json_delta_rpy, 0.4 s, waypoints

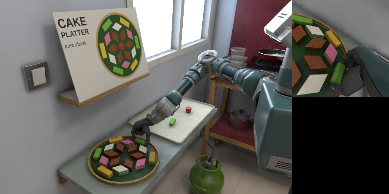R 563 -150 25, 4 17 -98, 97 -25 -1, 37, tips 16 10 124, 15 81 126, 6 43 71, -10 41 63, -21 40 57. Base. Camera 238 673 666, 31 -85 -42, -94 -34 1

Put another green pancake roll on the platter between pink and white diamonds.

{"arm": {"position": {"x": 0.2, "y": -0.2, "z": -0.5}, "grip": 0.35, "thumb": {"thumb_x": -0.8, "thumb_y": 2.0, "thumb_z": 0.0}, "index": {"index_x": 0.6, "index_y": -2.4, "index_z": -0.2}, "middle": {"middle_x": 0.0, "middle_y": 0.0, "middle_z": -0.1}, "ring": {"ring_x": 0.0, "ring_y": 0.0, "ring_z": -0.2}, "little": {"little_x": 0.2, "little_y": 0.0, "little_z": 0.0}}, "base": {"forward": -0.1, "left": 0.2, "turn_left": 0.0}}
